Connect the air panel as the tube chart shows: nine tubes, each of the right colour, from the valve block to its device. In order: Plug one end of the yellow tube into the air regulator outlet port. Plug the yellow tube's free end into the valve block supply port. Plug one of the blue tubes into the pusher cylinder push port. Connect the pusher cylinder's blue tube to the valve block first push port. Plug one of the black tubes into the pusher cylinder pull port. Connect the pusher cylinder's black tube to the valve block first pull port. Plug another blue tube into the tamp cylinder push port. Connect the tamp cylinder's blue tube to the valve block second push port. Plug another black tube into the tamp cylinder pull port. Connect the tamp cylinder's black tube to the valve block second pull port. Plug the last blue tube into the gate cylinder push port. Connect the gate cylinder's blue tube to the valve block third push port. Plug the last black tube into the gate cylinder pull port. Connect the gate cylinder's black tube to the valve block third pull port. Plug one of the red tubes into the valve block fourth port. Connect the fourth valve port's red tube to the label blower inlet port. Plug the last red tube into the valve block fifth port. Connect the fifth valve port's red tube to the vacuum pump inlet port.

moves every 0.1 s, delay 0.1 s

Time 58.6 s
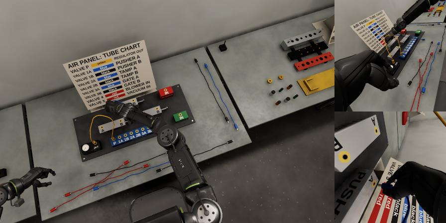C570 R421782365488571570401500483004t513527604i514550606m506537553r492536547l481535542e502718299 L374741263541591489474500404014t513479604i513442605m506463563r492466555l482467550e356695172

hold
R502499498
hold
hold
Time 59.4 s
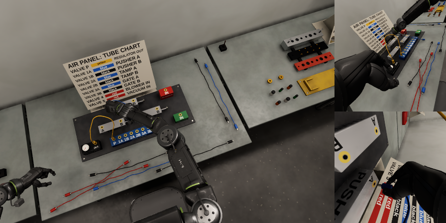C570 R421783365488571570401500483004t513527605i513550606m506537554r492536548l482534544e502718299 L374741263541591489474500404014t513479604i513442605m506463563r492466555l482467550e356695172

R503502497497500501500
R503504497
R503504498
R502505498
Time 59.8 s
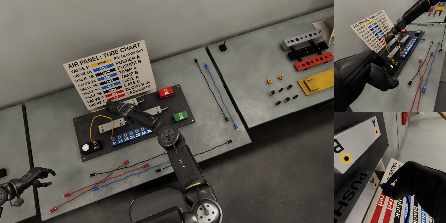C570 R421784364487572568401499483004t513527605i513550606m506537554r492536548l482534544e502720298 L374741263541591489474500404014t513479604i513442605m506463563r492466555l482467550e356695172

R502504498
R501503498
R502503498
hold
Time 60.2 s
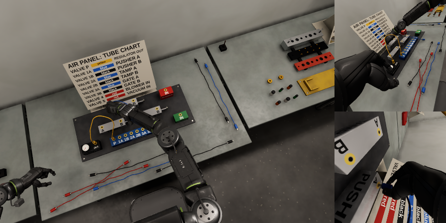C570 R421785364487572568401499483004t513527605i513550606m506537554r492536548l482534544e502722297 L374741263541591489474500404014t513479604i513442605m506463563r492466555l482467550e356695172

hold
Rt501510497i502490497
Rt501511497i502489496
Rt501513496i502487495r500500499l500501500
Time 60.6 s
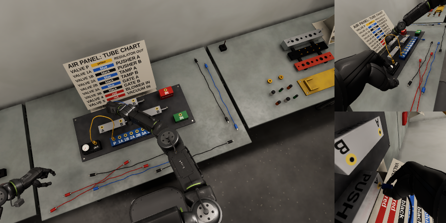C570 R421786364487572568401499483004t512527604i513550606m506537554r492536548l482534544e501723296 L374741263541591489474500404014t513479604i513442605m506463563r492466555l482467550e356695172

Rt502514496i502485495m500500499
Rt502515495i502484494r500501499l500501499
Rt503516495i503484494
hold
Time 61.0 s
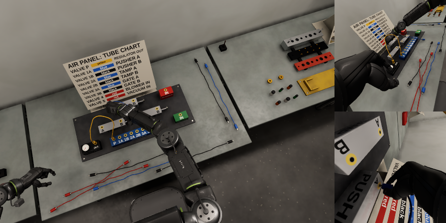C570 R421786364487572568401499483003t512527604i513549606m506537553r492536547l482535543e501723296 L374741263541591489474500404014t513479604i513442605m506463563r492466555l482467550e356695172

hold
hold
R503501499
R504503499
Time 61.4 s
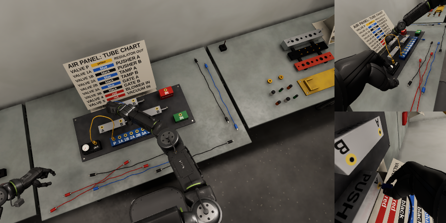C570 R421786364487572568401499483003t512528604i514550606m506537553r492536547l482535543e501723296 L374741263541591489474500404014t513479604i513442605m506463563r492466555l482467550e356695172

R504504499
hold
R503503499
Rt502512496i501487495
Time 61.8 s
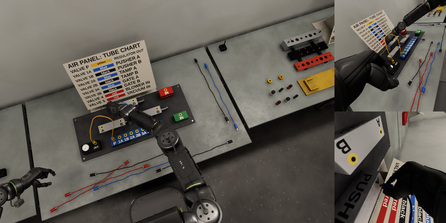C570 R421787364487572568401499483003t512528604i514550606m506537553r492536547l482535543e501724296 L374741263541591489474500404014t513479604i513442605m506463563r492466555l482467550e356695172

Rt500504499i500496499
Rt500499500i501500500
Rt501498500i501501500
R502500498t501498500i501501500
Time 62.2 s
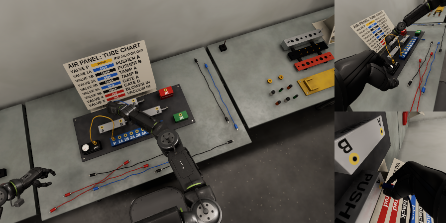C570 R422787365487572568401499483004t511527604i513551606m506537553r492536547l482535543e501724296 L374741263541591489474500404014t513479604i513442605m506463563r492466555l482467550e356695172

Rt501498500i500502500
Rt500496500i499505499m500500501r500499501l500499501
Rm500499505r500500503
Rt500498500i499503499m500499506r500499504l500498504
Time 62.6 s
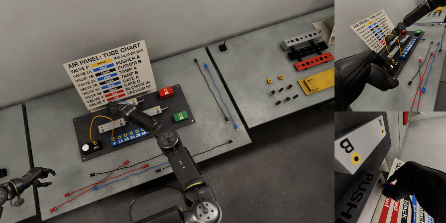C570 R422788365487572568401499483008t512525604i514554606m506537553r492536547l482535543e501724296 L374741263541591489474500404014t513479604i513442605m506463563r492466555l482467550e356695172

Ri499500500m499499506l500499503
Rm499500505r500498505l501499505
R501492498i500499500m499501503
R500486498m500500502l501499503
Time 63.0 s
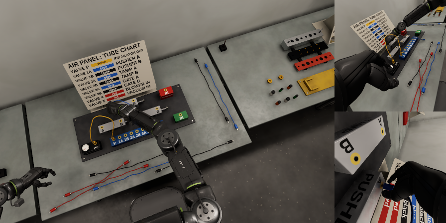C570 R422787365487572568401499483011t512522604i512556606m505536560r492534553l482533547e501724296 L374741263541591489474500404014t513479604i513442605m506463563r492466555l482467550e356695172

R500481498m500501501r500500502
R501481497m500500501l500500501
R502486497
hold
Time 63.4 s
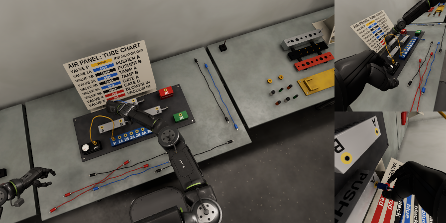C570 R421782365487572568401499483011t512523604i513556605m505536562r492534555l482533550e503718299 L374741263541591489474500404014t513479604i513442605m506463563r492466555l482467550e356695172

hold
hold
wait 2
R502498499t501502500i500498500
R503499500t501506499i501495499
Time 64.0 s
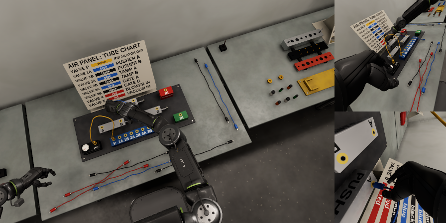C570 R421781364487572568401499483011t512523604i513556605m505536562r492534555l482533550e504717299 L374741263541591489474500404014t513479604i513442605m506463563r492466555l482467550e356695172

Rt500502500i500498500
Rt500504500i500496500
R502498499
Rt500504500i500496500
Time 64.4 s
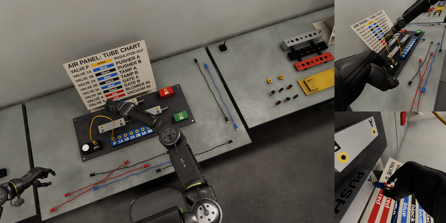C570 R422781365487572568401499483006t513526604i513553605m505536562r492534555l482533550e504718299 L374741263541591489474500404014t513479604i513442605m506463563r492466555l482467550e356695172

Rt500504500i500495500
Rt500504500
Rt500504500i501495500
Rt500504500i501495500
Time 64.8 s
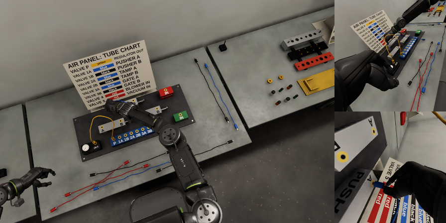C570 R422781365487572568401499483000t513530604i513548605m505536562r492534555l482533550e504718299 L374741263541591489474500404014t513479604i513442605m506463563r492466555l482467550e356695172

Rt500504500i501495500
Rt500505500i501494499
Rt500507500i501493498
Rt500508499
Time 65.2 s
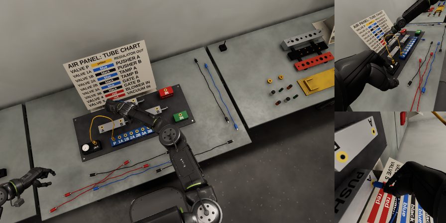C570 R421781365487572568401499483000t513532605i514545606m505536562r492534555l482533550e504718299 L374741263541591489474500404014t513479604i513442605m506463563r492466555l482467550e356695172

Rt500510496i501489496
Rt502520491i503480491m500500498r500500498l500500498
Rt504530486i506471484m500500497
Rt504531486i506471484r500500497l501500498
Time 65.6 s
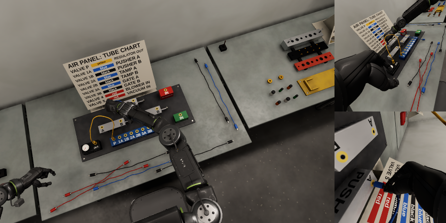C570 R421781365487572568401499483000t513534605i514543605m505536561r492534555l482533549e504718299 L374741263541591489474500404014t513479604i513442605m506463563r492466555l482467550e356695172

R502501498m500500497l501501498
R503503498m500500497r500500498
R503505498r500500498l500500498
R503506498m500500497r500500498l500500498
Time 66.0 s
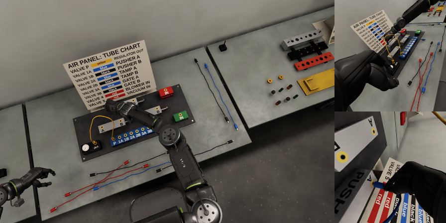C570 R421781365487572568401498483000t513535605i514542605m505536557r492534552l483534547e503719299 L374741263541591489474500404014t513479604i513442605m506463563r492466555l482467550e356695172

R503507498r500500498
R503507498m500500498r500500498l500500498
R504507498m500500498r500500498
R504508499r500500498l500501498
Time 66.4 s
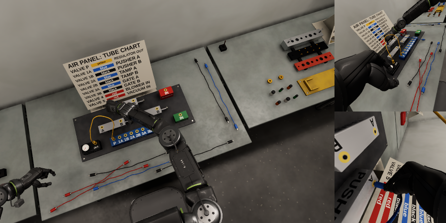C570 R422782365487572568401498483000t513535605i514542605m505537555r492534550l482533545e503720298 L374741263541591489474500404014t513479604i513442605m506463563r492466555l482467550e356695172

R504508499m500501498r500501498
R503509499
hold
Rr499501499l500501500
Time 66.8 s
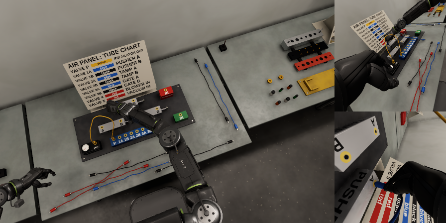C570 R422782365487572568401498483000t512535605i514543605m505537553r492535548l482534543e503721298 L374741262541591489474500404014t513479604i513442605m506463563r492466555l482467550e356695173

hold
hold
Rr500501500
hold
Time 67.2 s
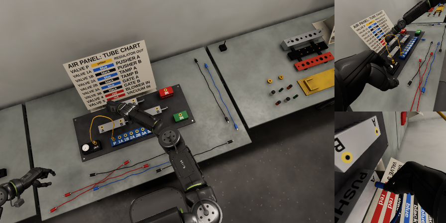C570 R422783365487572568401498483000t512535605i514543605m505538553r491536547l482535543e503721298 L374741263541591489474500404014t513479604i513442605m506463563r492466555l482467550e356695173

hold
R502500499
R501496499i506473485
Rt502521491i504480490m500500502r500499501l500500501
Rt501506497i501495497m500499506r500497503l500499502
